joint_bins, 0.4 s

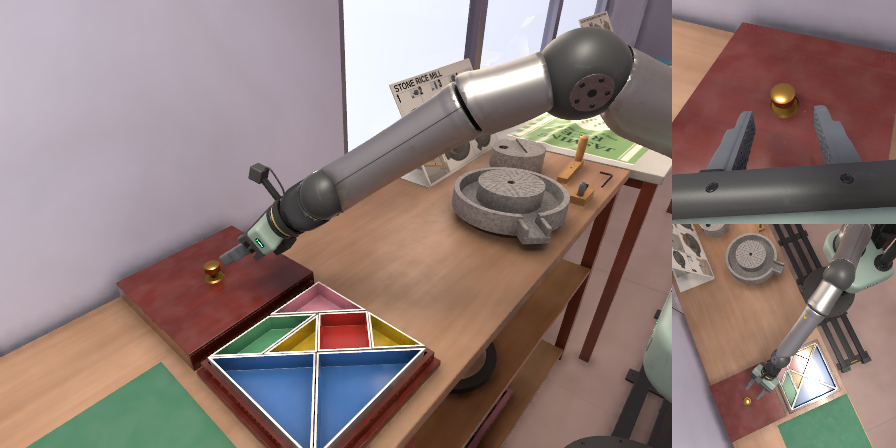R joints -42 59 -12 68 -56 2 -109, 739 452 117, 73 34 -59, 42 -91 -1, 52. Torso joints 496. Base. Camera 155 775 554, 60 -60 -52, -73 -69 -5

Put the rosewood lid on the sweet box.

174 152 212 83 110 159 69 120 128 128 128 128
